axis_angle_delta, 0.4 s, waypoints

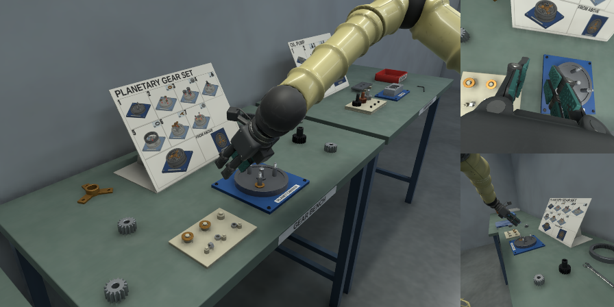R 732 25 131, 62 -16 -77, -23 -97 1, 40. Base. Camera 292 634 530, 53 -72 -44, -81 -59 0

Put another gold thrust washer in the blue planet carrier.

position: 0.4 6.2 -0.7; rotation: 0.02 0.00 1.00 26.4
base: 0.0 0.0 0.0
